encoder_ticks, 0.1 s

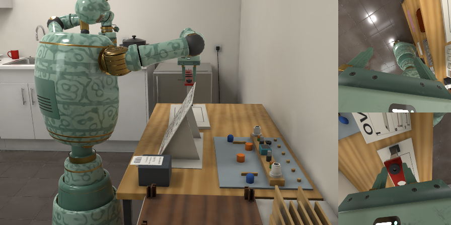R joints 110 39 -98 91 136 -110 51, 524 -209 266, 1 0 -100, -59 81 0, 40. L joints 145 60 -116 115 157 -118 91, 394 295 369, 0 0 -100, 0 -100 0, 110. Torso joints 331. Base. Camera -787 -1381 609, 68 68 -28, 71 -71 -2
3303,2493,938,3083,3590,795,2623,40,3699,2736,730,3356,3835,705,3079,110,331,0,0,2048

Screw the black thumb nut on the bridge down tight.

3257,2492,1004,3077,3586,739,2345,40,3699,2735,729,3356,3835,705,3078,110,331,0,0,2048
